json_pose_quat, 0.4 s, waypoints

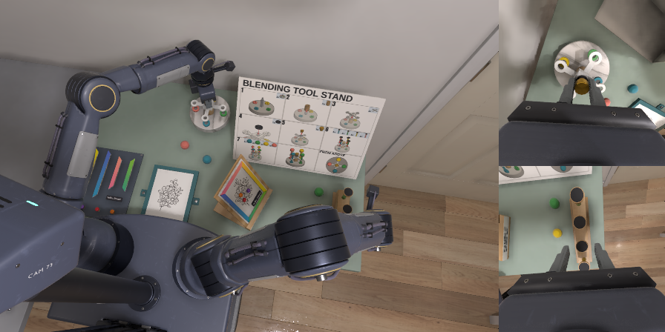R 248 -524 135, 25 0 -97, 0 -100 0, 48. L 596 -33 97, 0 0 -100, -90 -43 0, 27. Base. Camera -9 -276 1105, 36 6 -93, 17 -99 0
{"right": {"position": [0.248, -0.524, 0.135], "rotation": [0.001, 0.992, -0.001, 0.128], "gripper": 0.048}, "left": {"position": [0.596, -0.033, 0.097], "rotation": [0.001, -0.846, 0.533, 0.003], "gripper": 0.027}, "base": [0.000, 0.000, 0.000]}

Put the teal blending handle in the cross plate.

{"left": {"position": [0.596, -0.034, 0.100], "rotation": [0.000, -0.845, 0.535, 0.003], "gripper": 0.048}}
